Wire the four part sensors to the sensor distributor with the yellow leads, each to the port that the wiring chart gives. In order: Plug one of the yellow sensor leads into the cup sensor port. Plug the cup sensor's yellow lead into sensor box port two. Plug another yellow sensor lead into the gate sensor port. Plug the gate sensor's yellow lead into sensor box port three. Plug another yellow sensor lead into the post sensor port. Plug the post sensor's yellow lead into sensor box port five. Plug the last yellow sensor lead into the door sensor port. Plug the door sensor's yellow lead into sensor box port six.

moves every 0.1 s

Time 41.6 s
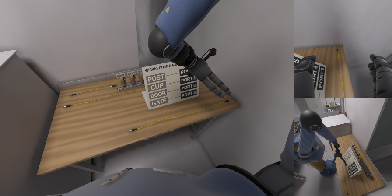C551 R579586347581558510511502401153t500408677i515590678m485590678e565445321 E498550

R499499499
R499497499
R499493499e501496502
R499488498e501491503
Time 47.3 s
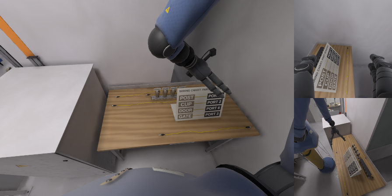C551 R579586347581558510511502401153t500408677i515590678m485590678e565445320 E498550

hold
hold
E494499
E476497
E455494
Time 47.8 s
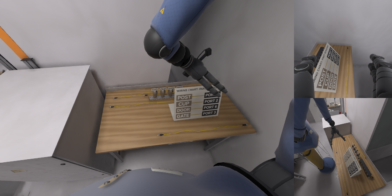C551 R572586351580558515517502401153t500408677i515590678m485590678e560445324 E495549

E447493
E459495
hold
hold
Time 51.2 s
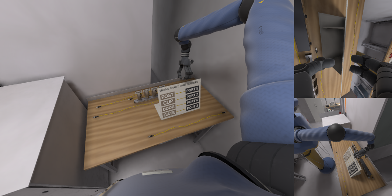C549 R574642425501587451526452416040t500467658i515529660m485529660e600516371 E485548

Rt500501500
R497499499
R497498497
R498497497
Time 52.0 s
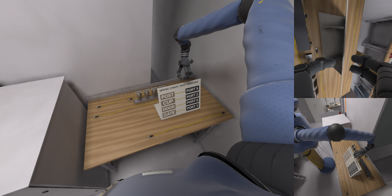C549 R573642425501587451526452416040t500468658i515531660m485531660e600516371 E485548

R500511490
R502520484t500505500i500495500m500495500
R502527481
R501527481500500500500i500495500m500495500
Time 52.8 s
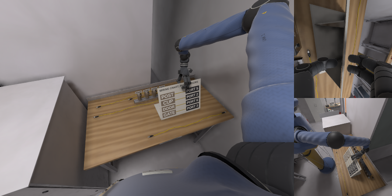C549 R574658415501587450526451417025t500475659i515522660m485522660e609525369 E485548

Rt500503498i500497499m500497499
Rt500500499i500499500m500499500
Rt500503499i500497499m500497499
Rt500501502i500501501m500501501
Rt500501501
hold
R499498497
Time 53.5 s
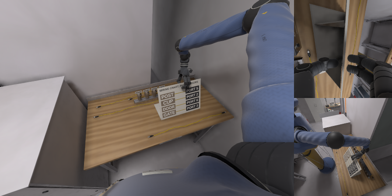C549 R574658415501587450526451417022t500477659i515521660m485521660e609525369 E485548

R499497497
hold
hold
hold
Rt500505500i500495500m500495500
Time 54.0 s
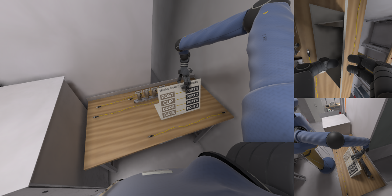C549 R574657415501587450526452417022t500477658i515521660m485521660e610524369 E485548

hold
Ri500495500m500495500
Rt500503500i500495500m500495500
Rt500503500i500495500m500495500
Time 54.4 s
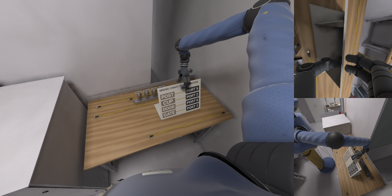C549 R574657415501587450526451417010t500483659i515515660m485515660e610524369 E485548

Rt500503500i500495500m500495500
Rt500504500i500495500m500495500
Rt500504500i500495500m500495500
Rt500504500i500496500m500496500
Rt500501499i500499499m500498499
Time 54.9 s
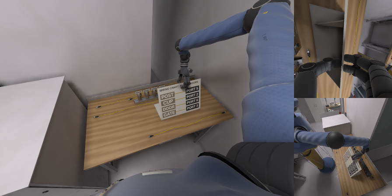C549 R574657415501587450526452417000t500487659i515509661m485509661e610524369 E485548

Rt500506496i500495496m500495496
Rt500511492i500491493m500491493
Rt500513491i500489493m500489493
Rm500489494
Rt500512493i500489495
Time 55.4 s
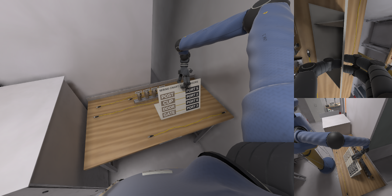C549 R574657415501587450526451417000t500488657i515508659m485508659e610524369 E485548

hold
Ri500490495
R500498498
R500499497
R500499495
R501499493
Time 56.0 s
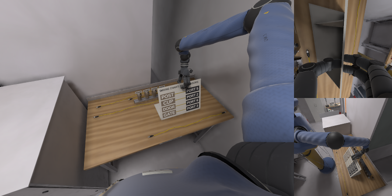C549 R575657414501587450526451417000t500488658i515508659m485508659e610524368 E485548

R501499493
R501499493
R501499492
R501499492
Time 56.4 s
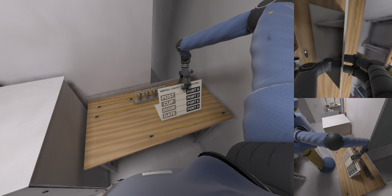C549 R575657412501587450526451417000t500488658i515508659m485508659e613524367 E485548

R501499492
R501499493
R501499493
R501499493
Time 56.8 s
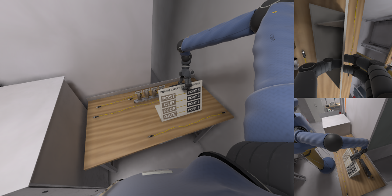C549 R576657410501587450526451417000t500488658i515508659m485508659e615524366 E485548

R501499492
R502499492
R502499493
R501499492
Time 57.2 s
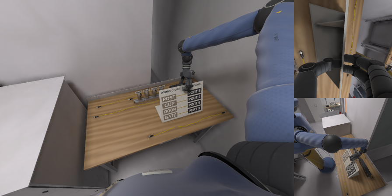C549 R577657407501587450526451417000t500488658i515508659m485507659e617524365 E485548

R500499493
R500499494
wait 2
Rt500511493i500491495m500491495
Rt500505497i500496498m500496498
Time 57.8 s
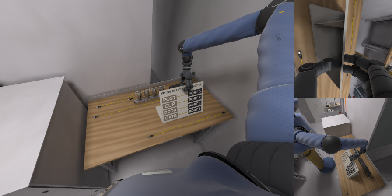C549 R577657406501587450526451417000t500488657i515508659m485508659e619524364 E485548

Rt500499500i500500501m500500501
R500499497t500498500i500502500m500502500
Rt500498500i500503500m500503500e495500503
Rt500497500i500504500m500504500
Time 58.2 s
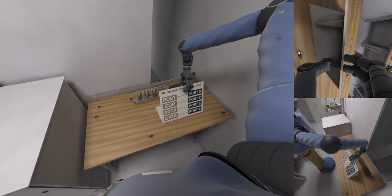C549 R577658405501587450526451417002t500485658i515509660m485509659e619523364 E485548

Rt500490502i500511500m500511500
Rt500488501i500512500m500512500
Rt500494500
hold
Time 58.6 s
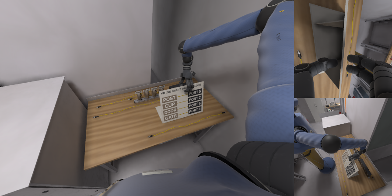C549 R577658405501587450526451417024t500475659i515521660m485521660e619523364 E485548

hold
Rt500501500
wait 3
R498487505
R496475511502500500500
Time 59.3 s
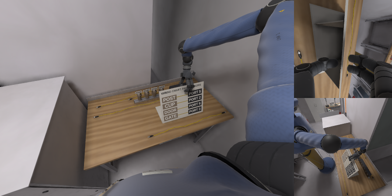C549 R577656406501587450526451417024t500476658i515523660m485522660e618522364 E485548

R491467513505500499500
R488466510508500499500
R481469505512499500500
R474475501515499500500
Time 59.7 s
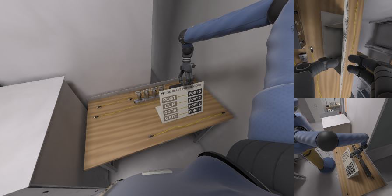C549 R572643412502592461526462411024t500476658i515523660m485522660e622514359 E485548

R468481497516500500500e516489486
R463486495518500500500e515491487
R459488493519499501500e514494488
R458490491518499501500e514505492
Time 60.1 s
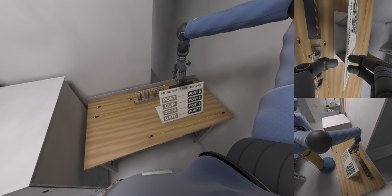C549 R557637411503599486527486405024t500476658i515523660m485522660e628509353 E485548

R458491490518499501500e512513497
R458493490519499501500e505508500
R455493490519499502500e493499504
R451493488518499502500
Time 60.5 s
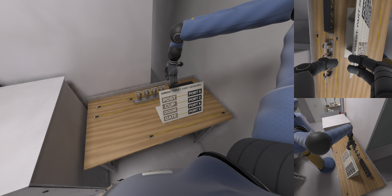C549 R538634408502599514528513405024t500476658i515523660m485522660e628510354 E485548

R448494487516499502500
R447496487514499503500e471496516
R447498488511499504500e468496517
R448498488507499505500e468499517
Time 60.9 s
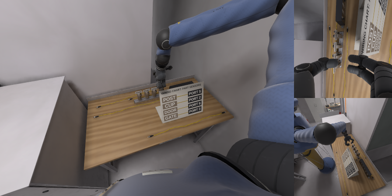C549 R516632404498594535528534410024t500476658i515523660m485522660e614507361 E485548

R448500488503499506500e469502516
R448501488501499507500e471504514
R448502488499499507500
R449502488499500508500
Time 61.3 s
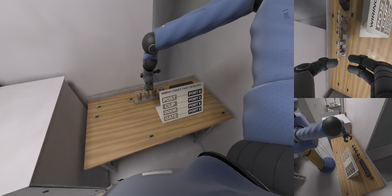C549 R493633400490592537526538411024t500476658i515523660m485522660e598507369 E485548

R449502488499500509500e477511512
R448502488500499509500e476510511
R448502487501499509500e475512511
R448502488502500509500e475514511
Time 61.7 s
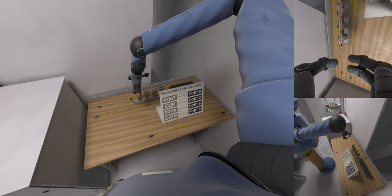C549 R470635395479590537521541411024t500476658i515523660m485522660e585510374 E485548

R449502488502500509500e474515511
R449503487503500509500e472517511
R449506487503500508500e468516510
R449510488502500506500e463518510
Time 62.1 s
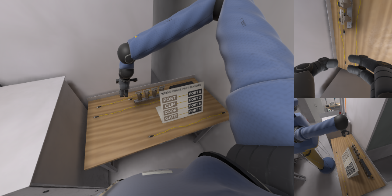C549 R448637390468586540515546413024t500476658i515523660m485522660e569515379 E485548

R450514489500499504500e459517508
R452519490497499501500
R454524491495499498500
R455527491495499496500
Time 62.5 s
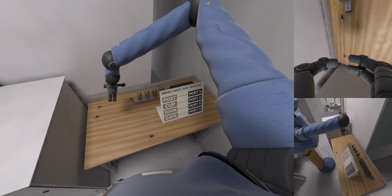C549 R427645386467587536515543411024t500476658i515523660m485522660e548522382 E485548

R457530491494499495500e449522501
R458531492492499494500e449522498
R460532493491499492500
R462535492490499491500
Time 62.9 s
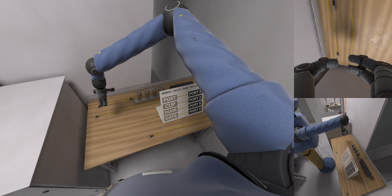C549 R409660383476594525520530407024t500476658i515523660m485522660e525531381 E485548

R462536493491499491500
R463537493491499491500
R463538493491499491500e442531482
R465538493492499492500
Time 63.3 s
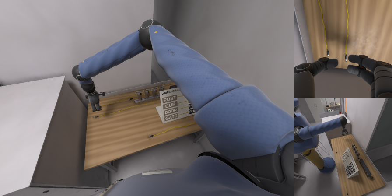C549 R393677379489599509525512404024t500476658i515523660m485522660e500545375 E485548

R468537494493499493500
R473536494495500493500
R479532495497501495500
R486524496499501497500
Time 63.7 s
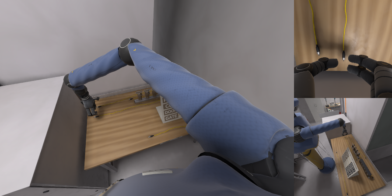C549 R382693377499600499526500403024t500476658i515523660m485522660e480559365 E485548

R494513498
hold
hold
hold
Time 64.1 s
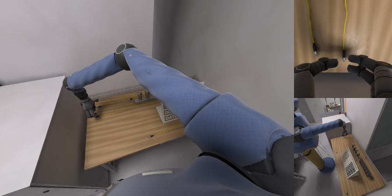C549 R380697377501600499525499403024t500476658i515523660m485522660e477562363 E485548

hold
hold
R501499500
hold
R501499500
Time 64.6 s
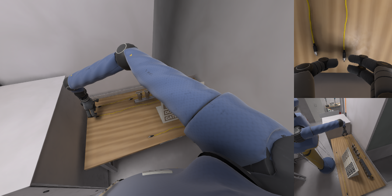C549 R380697377500600500525500403024t500476658i515523660m485522660e477562363 E485548

hold
hold
hold
R501509497500498500500
R501519496500496500500
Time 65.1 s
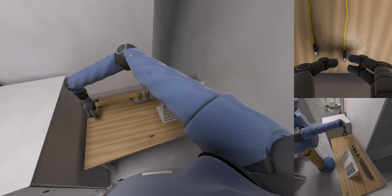C549 R380699377500600500526500404024t500476658i515523660m485522660e477563363 E485548

R501524496500495500500
R501524497501496500500
R500521498e499526495
R500516497500499500500e501526496
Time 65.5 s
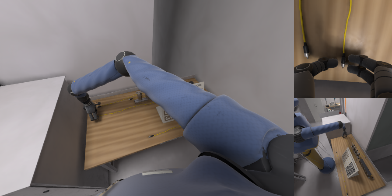C549 R380710376501600500532500405024t500476658i515523660m485522660e476572361 E485548

R501508499e499514497
R501502499
hold
hold
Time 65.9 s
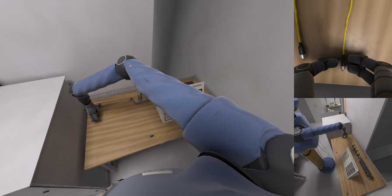C549 R380712376501600500532500405024t500476658i515523660m485522660e475575360 E485548

hold
hold
R501500499
R501502499
R500504499
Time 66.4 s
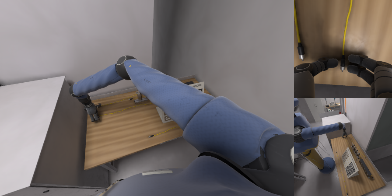C549 R381712376501600500532500405024t500476658i515523660m485522660e475575360 E485548

R500504499
R500504499
R500498499m500500501
Ri500500501
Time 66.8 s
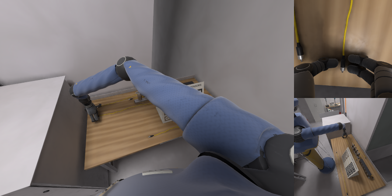C549 R380713376500600500532500405024t500476658i515523659m485523660e475576360 E485548

R500499499
hold
hold
hold
R501497499
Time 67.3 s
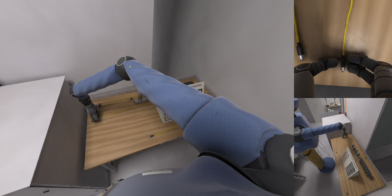C549 R380713376500600500532500405024t500476658i515523660m485522660e475576360 E485548

R501496499
hold
R501499500
R501501500
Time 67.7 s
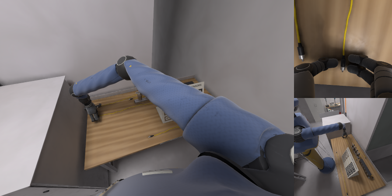C549 R381713376501600500532500405024t500476658i515523660m485522660e476575360 E485548

R501501499
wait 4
R501499499
hold
R501499499
hold
Rm500501500
hold
hold
R500500499
hold
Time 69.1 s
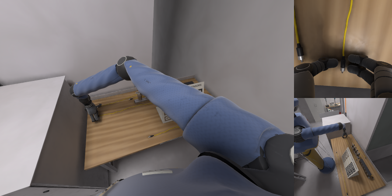C549 R381713376501600500532500405024t500476658i515523660m485523660e476576361 E485548

R501501499
hold
R500500499
Rt500505500i500495500m500496500
hold
Ri500495500m500496500
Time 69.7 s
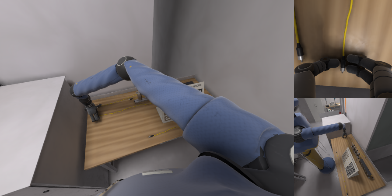C549 R381713376500600500532500405016t500480658i515518660m485519659e476576360 E485548

R501500499t500503500i500495500m500496500
Rm500496501
Rt500503501i500495501m500496501
Rt500503501i500496501m500496501
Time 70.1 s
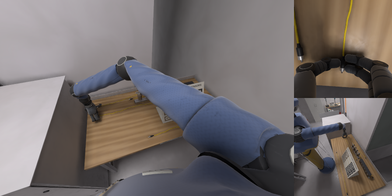C549 R381713376500600500532500405009t500483659i515513660m485515660e476576361 E485548

R500501499t500504500i500495500m500495500
Rt500499500i500499500m500499500
R500501499t500503498i500497498m500497499
R500500499t500507496i500494497m500494497
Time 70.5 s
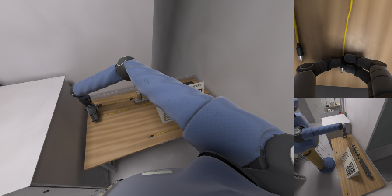C549 R381713376500600500532500405007t500483658i515512660m485514660e476576361 E485548

Rt500510495i500492496m500492496
R501500499
hold
hold
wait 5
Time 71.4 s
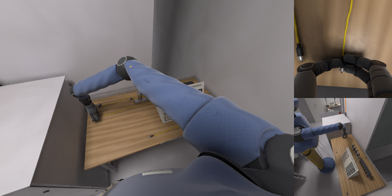C549 R381713376500600500532500405005t500485658i515511660m485513659e476576361 E485548

hold
hold
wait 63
R500500499
hold
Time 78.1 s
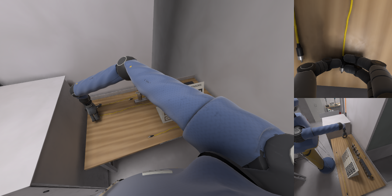C549 R381713376500600500532500405005t500485658i515511660m485513659e476576361 E485548

hold
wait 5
R500497499
R500489499
R501480499
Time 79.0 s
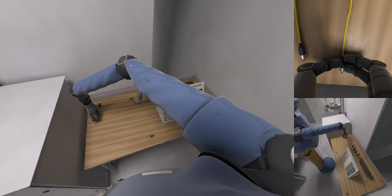C549 R381710376501600500532500405005t500485658i515511660m485513659e476575361 E485548

R501468499501500501500
R502459500502500503500
R505451499505500506500
R508446500507501510500
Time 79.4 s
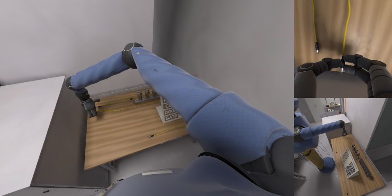C549 R382692376494600506531508405005t500485658i515511660m485513659e485563367 E485548

R510443500509502512500e545462524
R512442501510502513500e547462521
R510441500510501514500e547466518
R509441499510501514500e544468514
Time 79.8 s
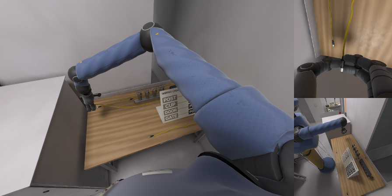C549 R386667377474594522525529408005t500485658i515511660m485513659e504546377 E485548

R506442498509501514500e539470510
R502442496508501513500e534474507
R497442494507502512500e525474503
R492444491505502511500e517475500
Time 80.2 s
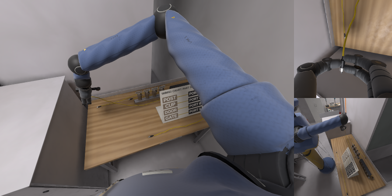C549 R386641376457584534516544412005t500485658i515511660m485513659e518532379 E485548

R485445487503502509500e506477497
R480447484501502507500e499478495
R475451479499501505500e491480493
R472453476497501504500e486480491
